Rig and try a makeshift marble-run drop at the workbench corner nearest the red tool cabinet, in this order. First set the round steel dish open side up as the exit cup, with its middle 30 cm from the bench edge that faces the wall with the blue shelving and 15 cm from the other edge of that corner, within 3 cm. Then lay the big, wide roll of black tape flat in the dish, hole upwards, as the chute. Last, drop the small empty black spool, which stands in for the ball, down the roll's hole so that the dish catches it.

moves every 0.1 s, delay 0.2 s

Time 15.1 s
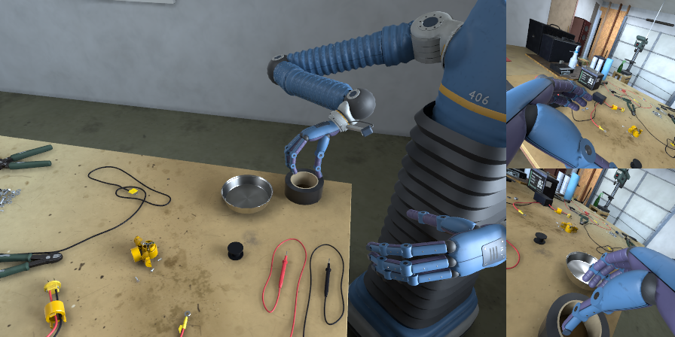C537 R539661461476592468404474495062t515502643i523579643m506579642r490581637e533640593 L560612355431540560569512571116t515527639i523389642m506389642r489389637e705677344

R494499507500502501500
hold
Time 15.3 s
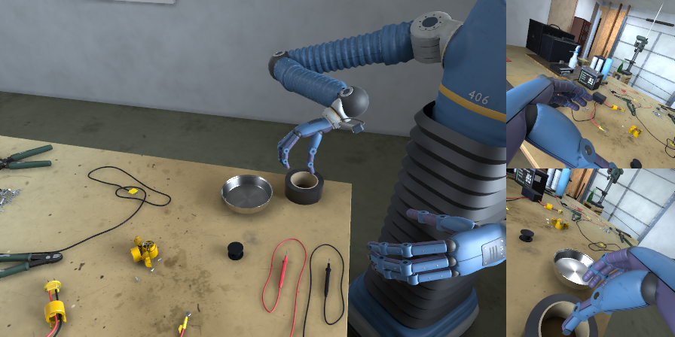C537 R536661466475592469403474500062t515502643i523579643m506579642r490581637e534638598 L560612355431540560569512571116t515527639i523389642m506389642r489389637e705677344

hold
hold
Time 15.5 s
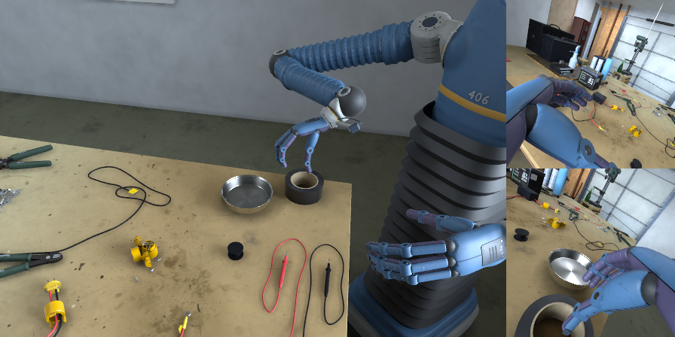C537 R534661467474592469404473501062t515502643i523579643m506579642r490581637e535638600 L560612355431540560569512571116t515527639i523389642m506389642r489389637e705677344

R496506499t500502500i500496500m500496500r500497500
R491514497t500504500i500495500m500494500r500495500
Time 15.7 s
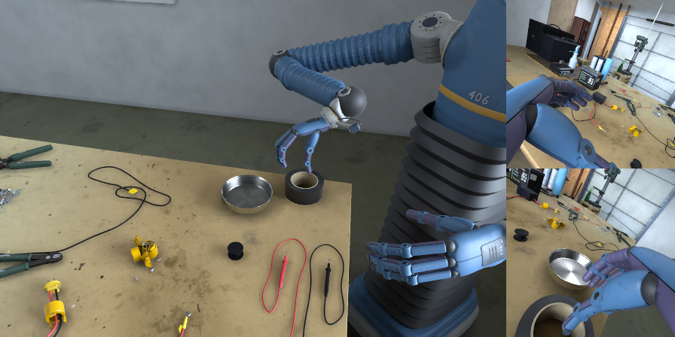C537 R534661467474592469404473501062t515502643i523579643m506579642r490581637e535638600 L560612355431540560569512571116t515527639i523389642m506389642r489389637e704677344

R490521496501500499500i500495500m500494500r500495500e501504499
R492524496t500505501i500494500m500494500r500495500e495488498
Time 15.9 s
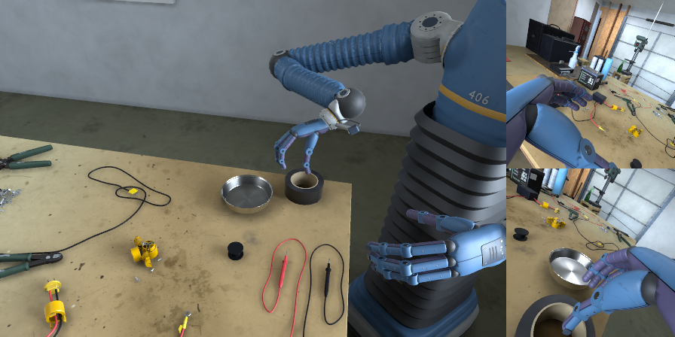C537 R533664466474592469404473501059t515503643i523577643m506577642r490579637e535638600 L560612355431540560569512571116t515527639i523389642m506389642r489389637e704677344

R495522497t500505501i500494500m500494500r500495500e490474497
R498516500t500505501i500494500m500494500r500495500e490470497
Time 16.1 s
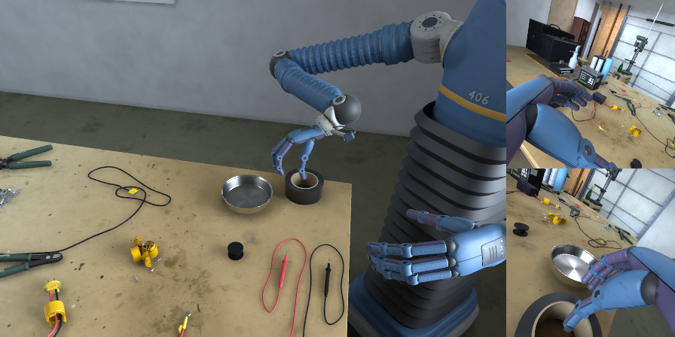C537 R531669465475592470403474500052t515506644i523574643m506573642r490576637e535639600 L560612355431540560569512571116t515527639i523389642m506389642r489389637e704677344

R500509501i500494500m500494500r500495500e494482498
Rt500503500i500494500m500494500r500495500e498493499
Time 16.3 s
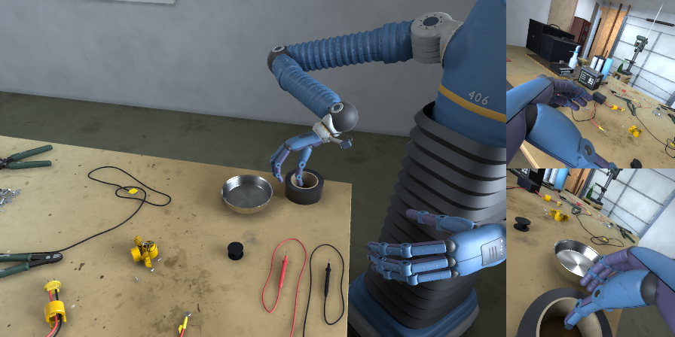C537 R530673464475592470403474500044t515510644i523569643m506569642r490572637e533634599 L560612355431540560569512571116t515527639i523389642m506389642r489389637e704677344

Rt500503500i500494500m500494500r500495500
Rt500503500i500494500m500494500r500495500
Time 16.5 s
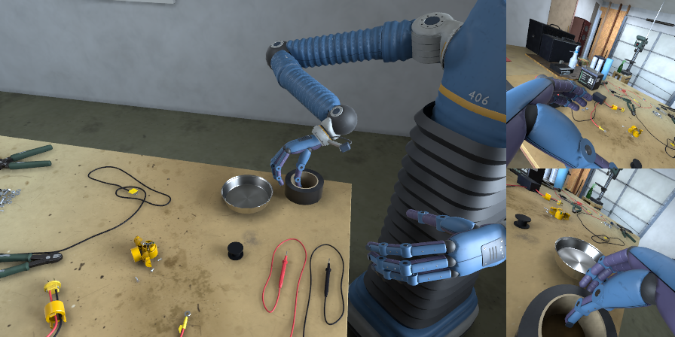C537 R530675464475592470403474500038t515512645i523565643m506565643r490569637e532629599 L560612355431540560569512571116t515527639i523389642m506389642r489389637e704677344

Rt500504500i500494500m500494500r500495500
Rt500504500i500499500m500494500r500495500
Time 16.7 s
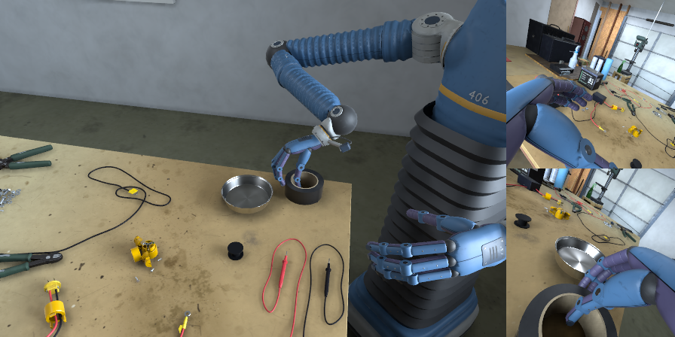C537 R530675465475592470403474500032t515514645i523562643m506561643r490566637e532629599 L560612355431540560569512571116t515527639i523389642m506389642r489389637e704677344

Rt500504499i500500499m500494499r500495500
Rt500504499m500499499r500495500
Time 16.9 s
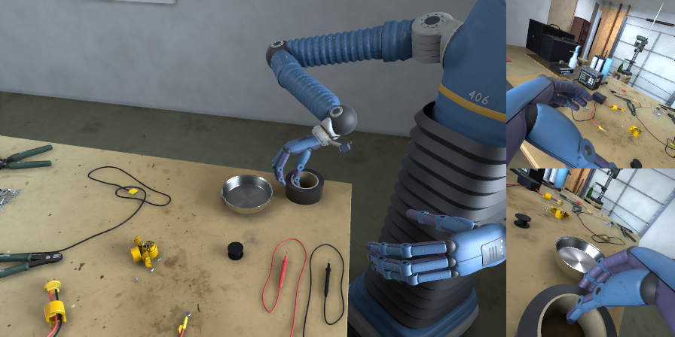C537 R530675465475592470403474500027t515516645i523559643m506557643r490562637e532629599 L560612355431540560569512571116t515527639i523389642m506389642r489389637e705677344

Rt500505500r500495500
Rt500506501i500496499m500496499r500494500
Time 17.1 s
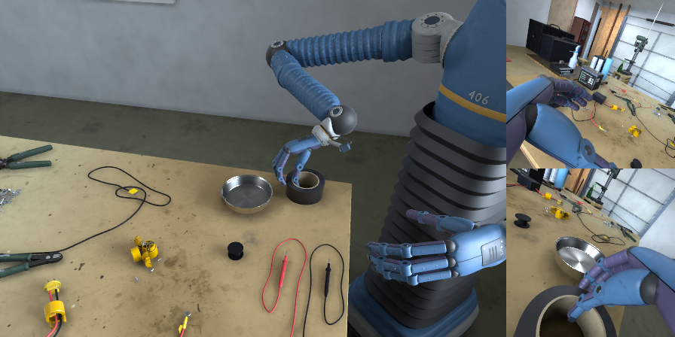C537 R530675465475592470403474500022t515519644i523559642m506554643r490559637e532629599 L560612355431540560569512571116t515527639i523389642m506389642r489389637e705677344

Rt501522500i498488496m500490497r500495500
Rt502539496i497480492m499486494
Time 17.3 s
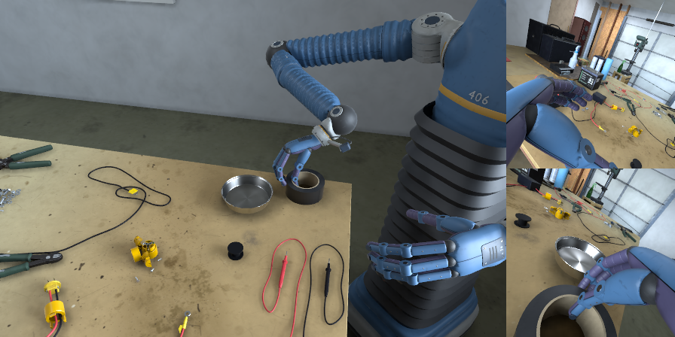C537 R530675465475592470403474500021t515522644i523559642m506556642r490555637e532629599 L560612355431540560569512571116t515527639i523389642m506389642r489389637e705677344

Rt502542493i497480490m499485492r500494497
Rt503542492i497478490m499484492r500493497
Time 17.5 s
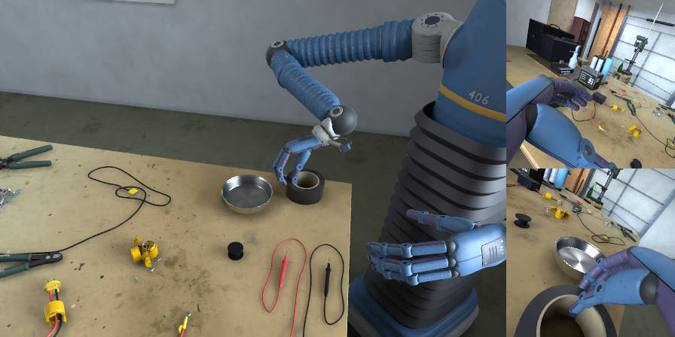C537 R530675465475592470403474500015t515525645i523557641m506554643r490553638e532629599 L560612355431540560569512571116t515527639i523389642m506389642r489389637e705677344

R501497501m500483492
R501490501
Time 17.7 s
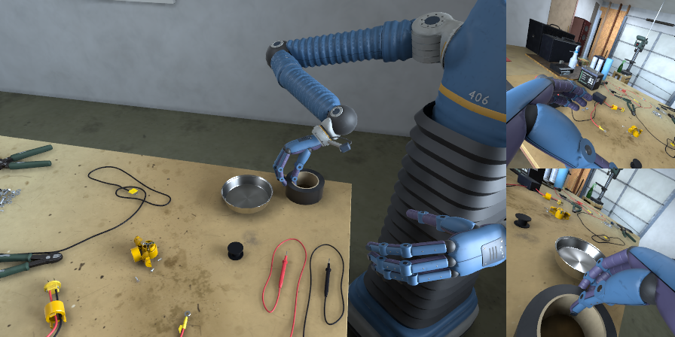C537 R530675465475592470403474500013t515527646i523556641m505554643r490553637e532629599 L560612355431540560569512571116t515527639i523389642m506389642r489389637e705677344

R500482501
R498470500
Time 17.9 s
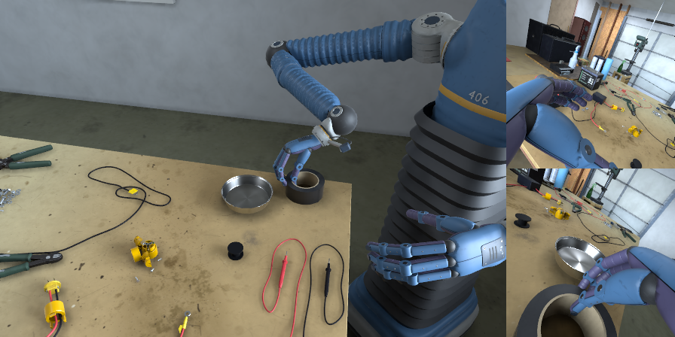C537 R530675465475592470403474500013t515527645i524556642m506554643r489552638e532629599 L560612355431540560569512571116t515527639i523389642m506389642r489389637e705677344

R493462499500501500500
R479465496500502500500
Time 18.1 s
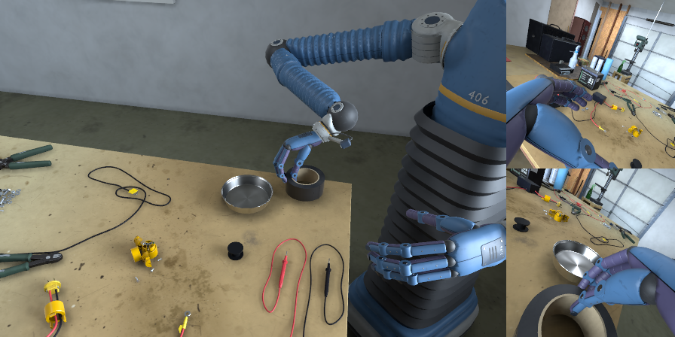C537 R529671465475592470404474500013t515527645i524556642m506554643r489553638e531628599 L560612355431540560569512571116t515527639i523389642m506389642r489389637e704677344

R465476493500503499500
R456487492500504499500
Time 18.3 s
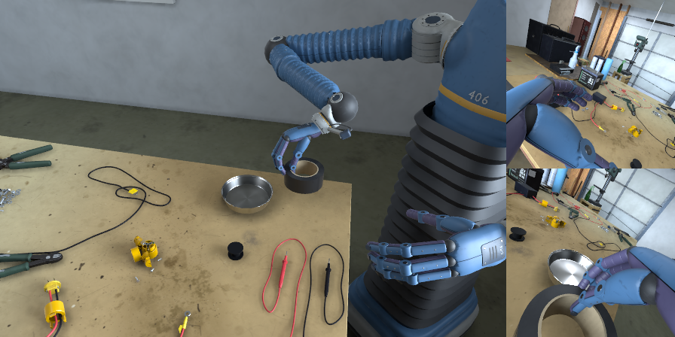C537 R527663464474592470404474501013t515527645i524556642m506554643r489552638e530624599 L560612355431540560569512571116t515527639i523389642m506389642r489389637e705677344

R453494491500504500500
R451497491499504501500
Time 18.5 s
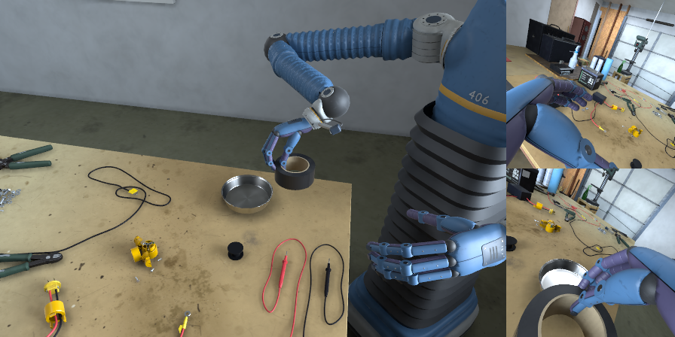C537 R519659462474592471403474504013t515527645i524556642m506554643r489552638e530622598 L560612355431540560569512571116t515527639i523389642m506389642r489389637e705677344

R452498491499504500500
R455498492500503500500
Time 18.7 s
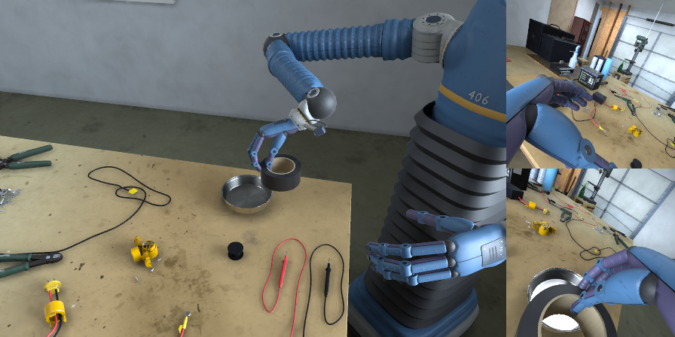C537 R508659460473592472404474506013t515527645i524556642m506554643r489552638e529621597 L560612355431540560569512571116t515527639i523389642m506389642r489389637e705677344

R461498492500503500500
R473502495
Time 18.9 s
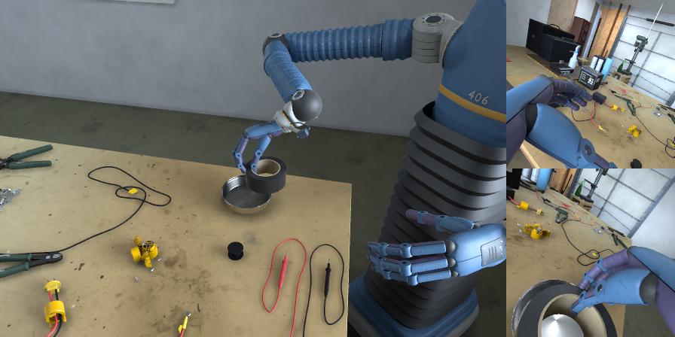C537 R498659459473592473404475509013t515527645i524556642m506554643r489552638e528621596 L560612355431540560569512571116t515527639i523389642m506389642r489389637e704677344

R486506498
R496504500499501501500
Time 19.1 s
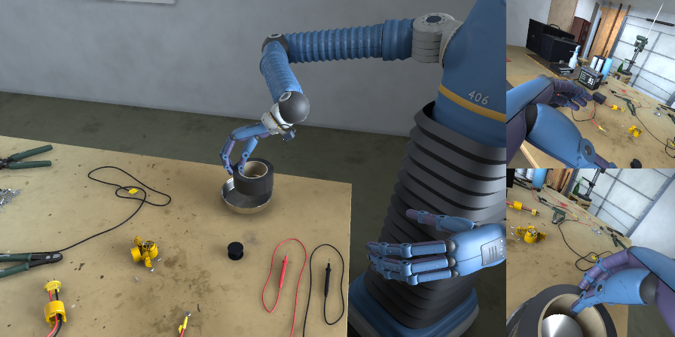C537 R490659457473592473404475511013t515527645i524556642m506554643r489552638e528620593 L560612355431540560569512571116t515527639i523389642m506389642r489389637e705677344

hold
hold
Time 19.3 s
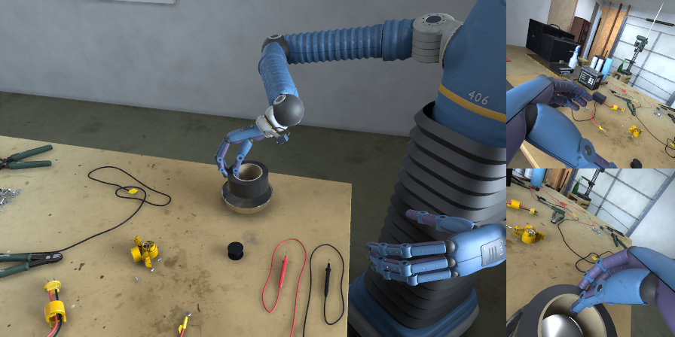C537 R487661457472592473404474511013t515527645i524556642m506554643r489552638e527621593 L560612355431540560569512571116t515527639i523389642m506389642r489389637e705677344

R501498500
hold
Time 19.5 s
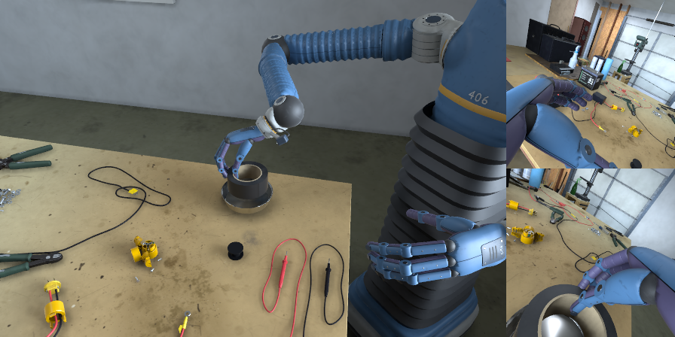C537 R487661457471592473404474512013t515527645i524556642m506554643r489552638e527621593 L560612355431540560569512571116t515527639i523389642m506389642r489389637e705677344

hold
R501504501
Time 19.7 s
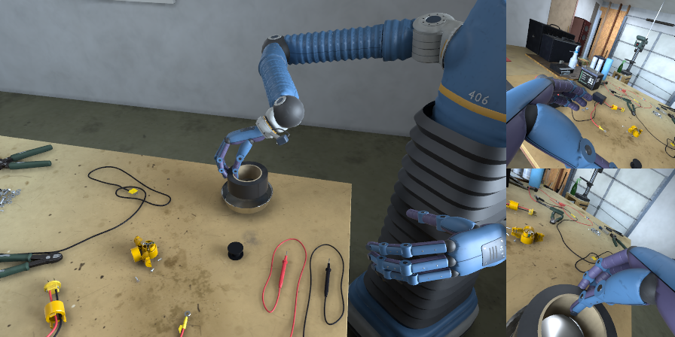C537 R487661456471592473404474512013t515527645i524556642m506554643r489552638e527621592 L560612355431540560569512571116t515527639i523389642m506389642r489389637e705677344

R501511501500499500500
R501516501
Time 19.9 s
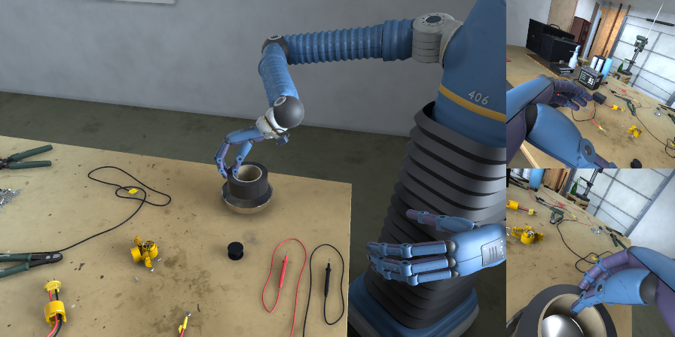C537 R487661456471592473404474512013t515527645i524556642m506554643r489552638e527621592 L560612355431540560569512571116t515527639i523389642m506389642r489389637e705677344

R501517501
R501516501e500504496
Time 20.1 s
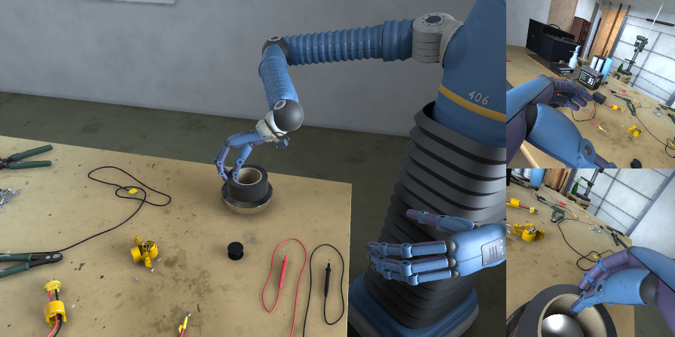C537 R487665456471592473404473511013t515527645i524556642m506554643r489552638e528623593 L560612355431540560569512571116t515527639i523389642m506389642r489389637e705677344

R501512501
R501505501
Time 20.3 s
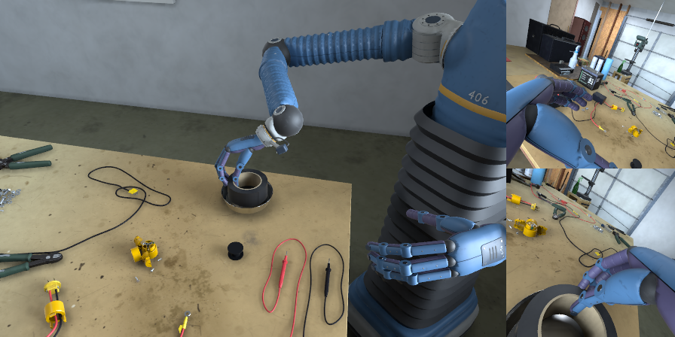C537 R487669457472592473404474511013t515527645i524556642m506554643r489552638e528624593 L560612355431540560569512571116t515527639i523389642m506389642r489389637e705677344

hold
hold
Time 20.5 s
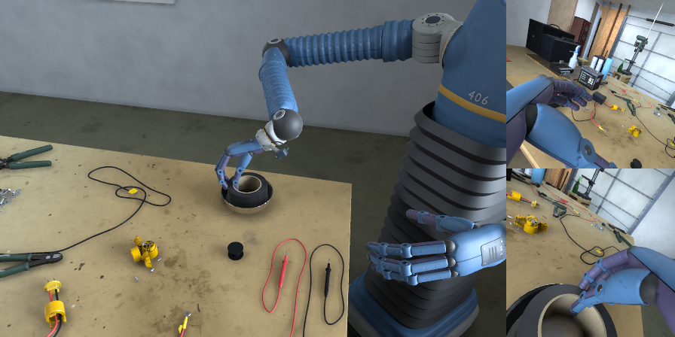C537 R487672457471592473404473511013t515527645i524556642m506554643r489552638e528624593 L560612355431540560569512571116t515527639i523389642m506389642r489389637e705677344

hold
R501499500t502521498i498489496m500491496r500497499
Rt499500500i500499500m500499500r500499500
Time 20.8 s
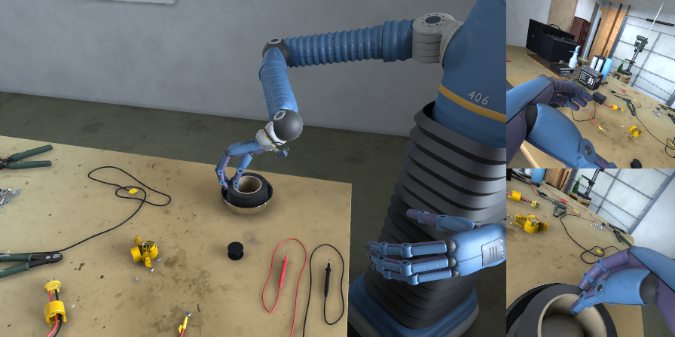C537 R487672457471592473404473511013t515527645i524556642m506554643r489552638e528625593 L560612355431540560569512571116t515527639i523389642m506389642r489389637e705677344

Rt500499500i500501500m500501500r500501500
hold
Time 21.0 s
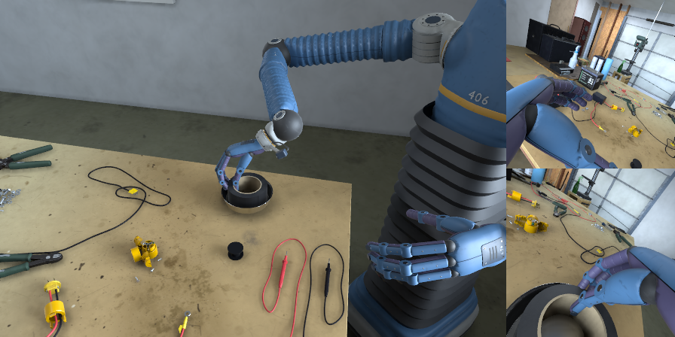C537 R487672457471592473404473511014t515526645i524556642m506554643r489553638e528625593 L560612355431540560569512571116t515527639i523389642m506389642r489389637e705677344

Rt500501500i500501499m500501499r500501500
Rt499500500r500501500
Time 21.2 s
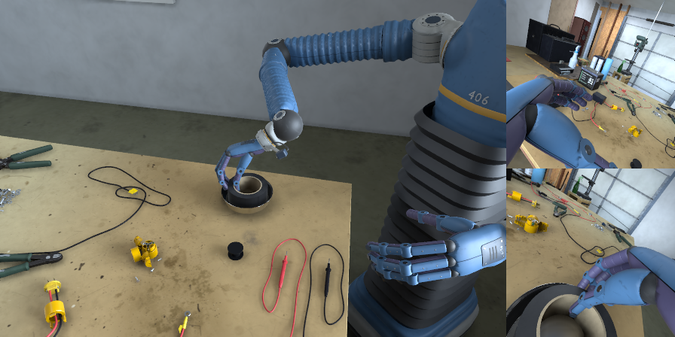C537 R487672457471592473404473511018t515524645i524558642m506556643r489554638e528625593 L560612355431540560569512571116t515527639i523389642m506389642r489389637e705677344

Rt500496501i500505500m500505500r500506500
Rt500493499i499506500m500509499r500508499
Rt500493499r500509500
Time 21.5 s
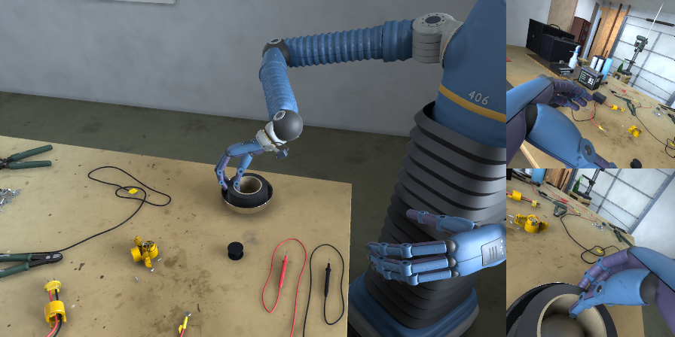C537 R487672456472592473404474511020t515523645i524559641m506557643r489555638e528625593 L560612355431540560569512571116t515527639i523389642m506389642r489389637e705677344

Rt500497499i499501501m500503500r500505500
R501495501t500501500
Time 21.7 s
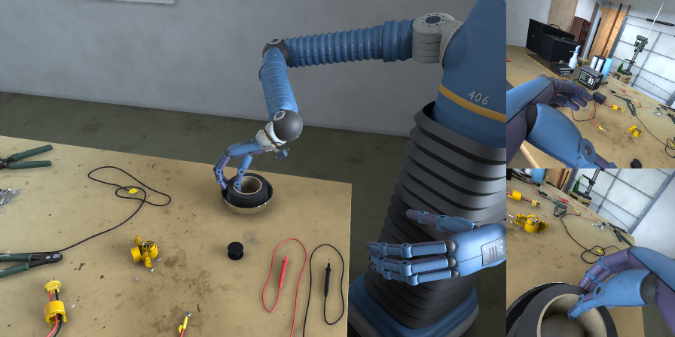C537 R487672456472592473404474511030t515518645i523564642m506563642r489561637e528625593 L560612355431540560569512571116t515527639i523389642m506389642r489389637e705677344

R502488501t500502500m500499500
R503480501t500502500
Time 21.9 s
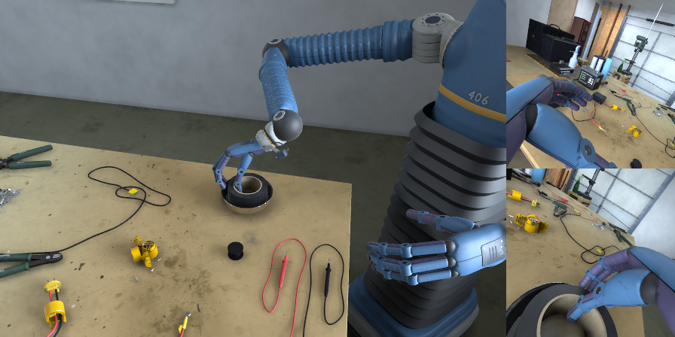C537 R487672457472592473404474511033t515517645i523564642m506565642r489564638e528625593 L560612355431540560569512571116t515527639i523389642m506389642r489389637e704677344

R504473502
R504472502
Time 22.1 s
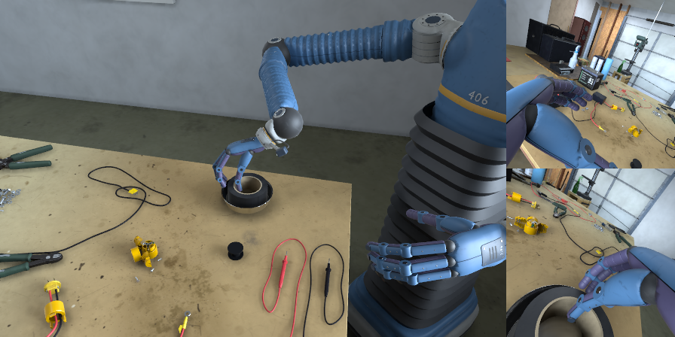C537 R487669457472592473404474511031t515518645i523564643m506564642r489565638e528624593 L560612355431540560569512571116t515527639i523389642m506389642r489389637e705677344

R503477501
R502486501
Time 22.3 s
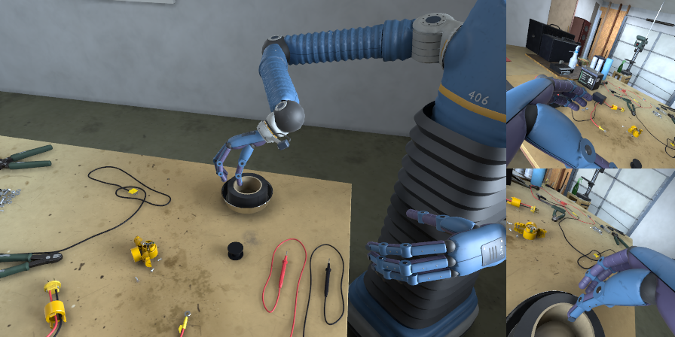C537 R488663457472592473404474511030t515519645i523564643m506564642r489565638e528622593 L560612355431540560569512571116t515527639i523389642m506389642r489389637e705677344

R501494501
hold
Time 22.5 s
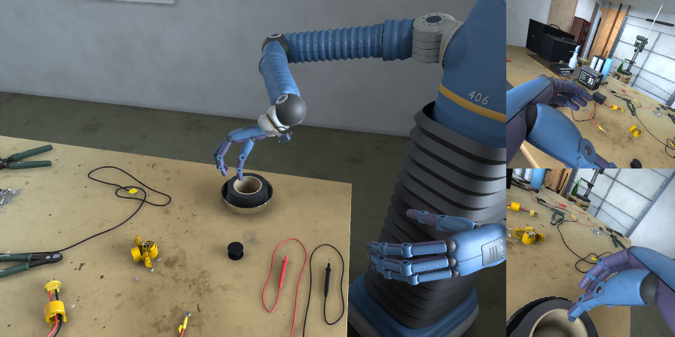C537 R489659457472592473404474511030t515519645i523564643m506564642r489565638e527620593 L560612355431540560569512571116t515527639i523389642m506389642r489389637e705677344

R501498501
hold
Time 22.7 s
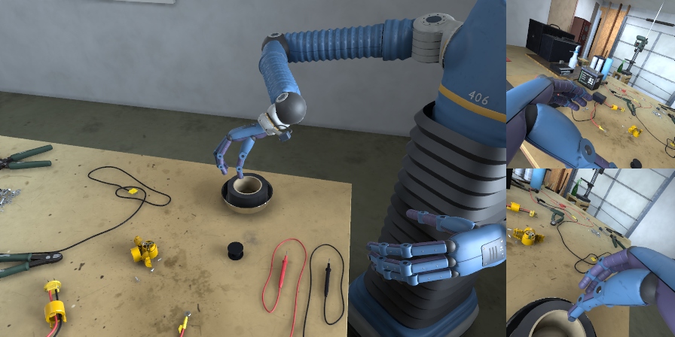C537 R489659457472592473404474511030t515519645i523564643m506564642r489565638e527620593 L560612355431540560569512571116t515527639i523389642m506389642r489389637e705677344

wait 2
Rt500495500i500507501m499495497r500499499
Rt500481501i498522503m499482483r500487492
Rt500468498i496536501m499472462r501469469
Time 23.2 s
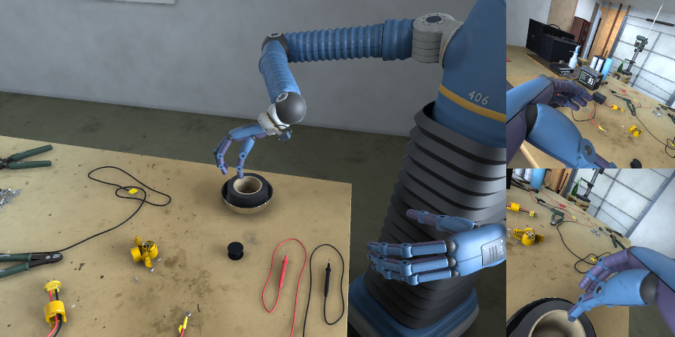C537 R489659457472592473404474511030t515519645i523564643m506564642r489565638e527620593 L560612355431540560569512571116t515527639i523389642m506389642r489389637e705677344

Rt500461493i495536498m501477454r502469446
Ri494523497m501490465r502486451
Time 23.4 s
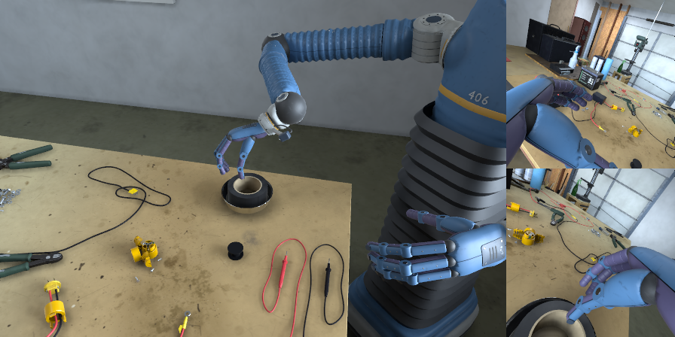C537 R489659457472592473404474511038t515512646i522574645m505555635r489560635e527620593 L560612355431540560569512571116t515527639i523389642m506389642r489389637e705677344

Rm501500481r501499471
Rm501501491r500501489
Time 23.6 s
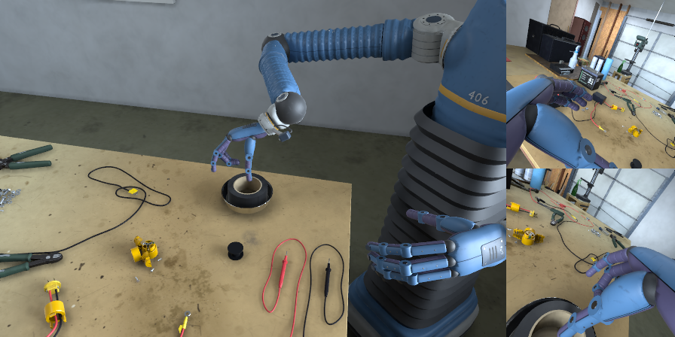C537 R489659457472592473404474511067t515486643i519601644m505535602r490532601e527620593 L560612355431540560569512571116t515527639i523389642m506389642r489389637e705677344

Rm500501495r500500495
R501498499t500502501i500498500r500500498
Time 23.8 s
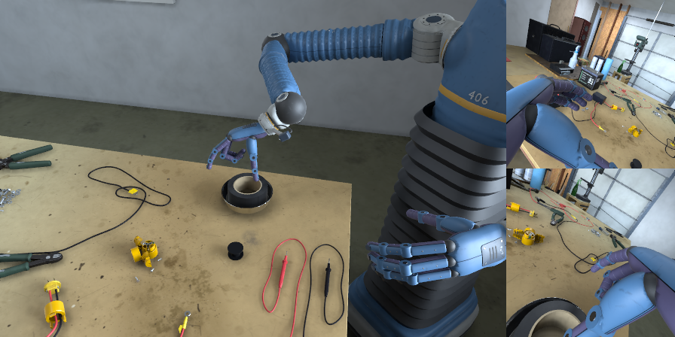C537 R489659457472592473404474511083t515474639i515611643m506534585r491531575e527620593 L560612355431540560569512571116t515527639i523389642m506389642r489389637e705677344

R502498493500499500500t500505502i500495500m500500499
R503497484500497499500t500508503i500492500
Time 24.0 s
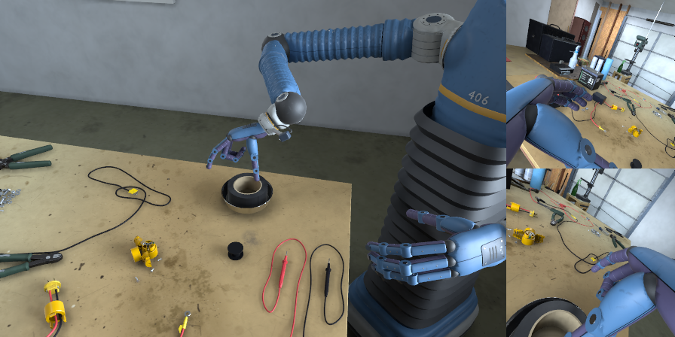C537 R489659457472592473404474511085t515473639i515611643m507534581r491531571e527620593 L560612355431540560569512571116t515527639i523389642m506389642r489389637e705677344

R505497471499495499500t500509502i500491500
R507497460498494499500t500510501i500490499
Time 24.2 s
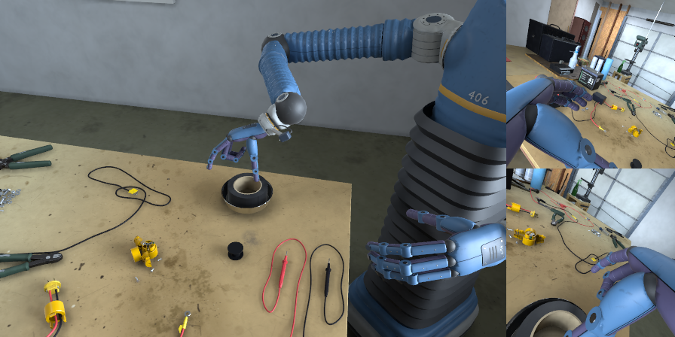C537 R489659456472592473404474511081t515475640i515608643m506535580r491531571e527620592 L560612355431540560569512571116t515527639i523389642m506389642r489389637e705677344

R508500453498493498500t500507502i500490500
R508502451498493498500t500509500i500490500
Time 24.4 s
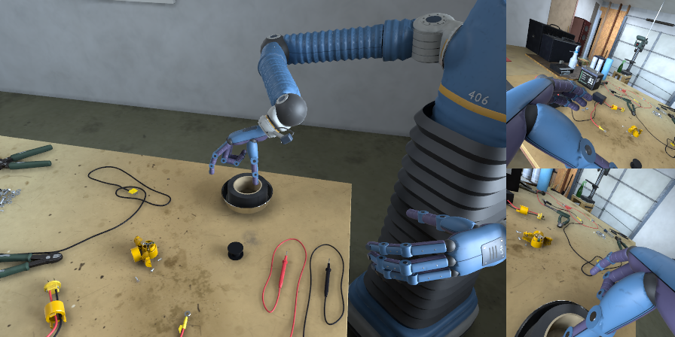C537 R490658450474592471404475508072t515481642i515602643m507534580r491531571e526620588 L560612355431540560569512571116t515527639i523389642m506389642r489389637e705677344

R509505450498492498500t500508499i500495500
R509508451497492498500t500504498i500496500
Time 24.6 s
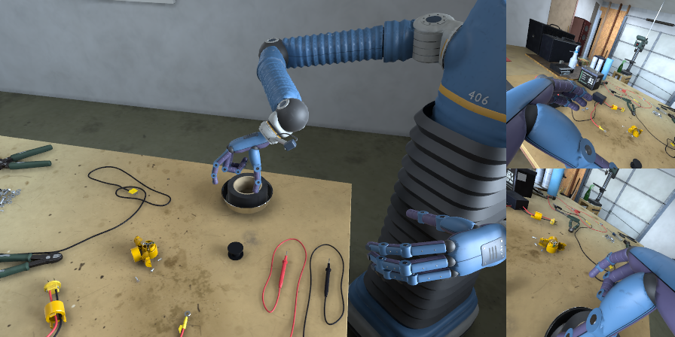C537 R491659440477592469403476503063t515487642i515595642m507534580r491531571e524621580 L560612355431540560569512571116t515527639i523389642m506389642r489389637e704677344

R508511455497492498500t500503503i500495500
R507511460498493498500t501514501i501482498m500500497r500501497
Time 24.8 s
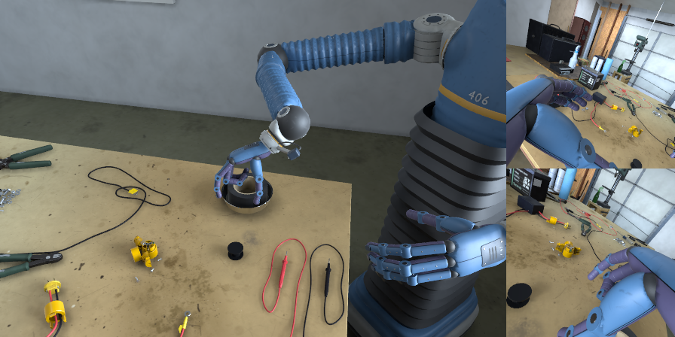C537 R493660429480592467402478498053t515494642i515589642m507534580r491531571e523623571 L560612355431540560569512571116t515527639i523389642m506389642r489389637e704677344

R505509471498495499500t500497500i500499500m500499500r500501500
R503505482498497500500t500497496i500506500m500500501r500500501
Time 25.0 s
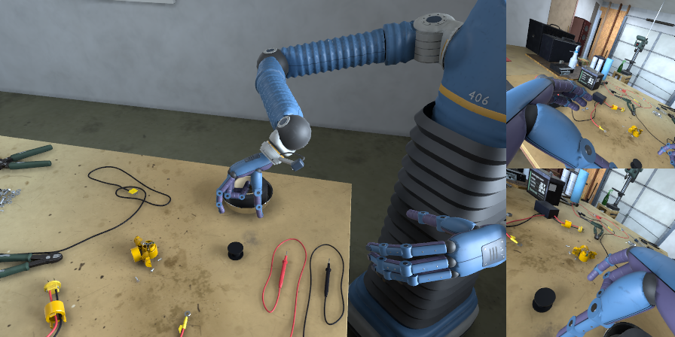C537 R495663418484592464402480493054t515492644i515587642m507534580r491531571e522625564 L560612355431540560569512571116t515527639i523389642m506389642r489389637e705677344

R502502492t500495496
hold
